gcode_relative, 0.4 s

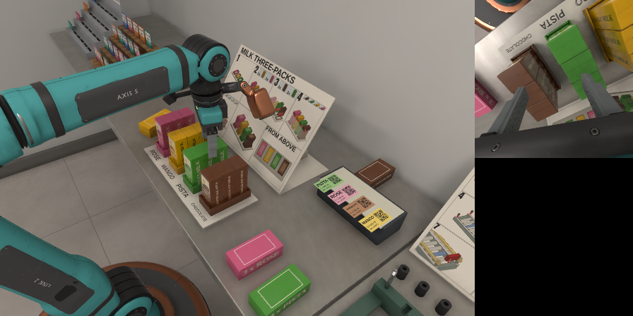R 388 54 173, -1 1 -100, 30 96 0, 72. Base. Camera 80 -555 694, 42 64 -64, 84 -54 0

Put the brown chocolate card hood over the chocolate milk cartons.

G91 G1 X26.3 Y-35.0 Z0.5 A0.1 B0.4 C-15.6 S71.9
